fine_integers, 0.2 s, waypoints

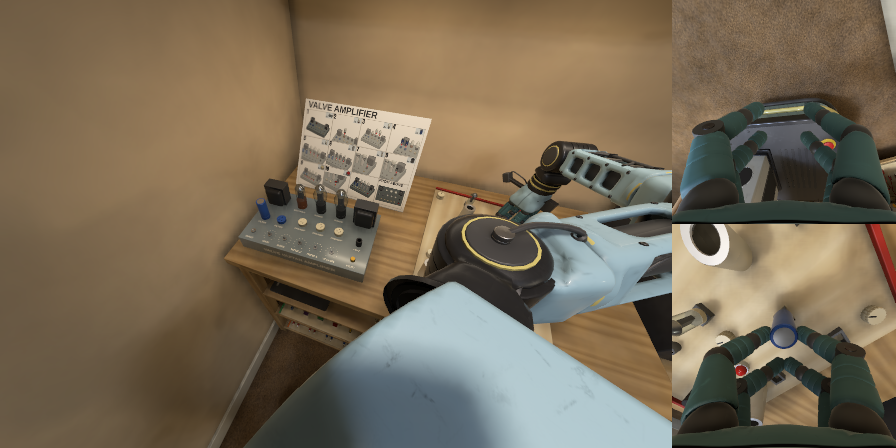R 20 -717 894, 0 0 -100, -37 -93 0, 22, tips 19 -19 130, 19 19 131, -19 6 127, -19 -6 126. L 50 315 418, -10 0 -100, 98 -17 -10, 40, tips 19 28 131, 19 -28 131, -19 -28 131, -19 27 131. Base. Head -47 50. Camera 102 -58 1400, 44 -47 -77, -73 -68 0
1984,-71659,89422,30823,-5881,-49,2171,1892,-1889,13048,1857,1902,13112,-1857,628,12654,-1857,-590,12638,5019,31541,41824,-23538,-19774,1158,4016,1857,2805,13129,1857,-2831,13130,-1857,-2757,13138,-1857,2746,13142,0,0,0,-8216,8743

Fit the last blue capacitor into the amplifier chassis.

1998,-71648,89443,30824,-5879,-48,602,1890,185,12112,1857,-1294,11461,-1857,-1108,11628,-1857,1109,11607,5044,31574,41807,-23538,-19775,1157,4007,1857,2819,13131,1857,-2786,13161,-1857,-2809,13163,-1857,2803,13165,2,-2,4,-8216,8743
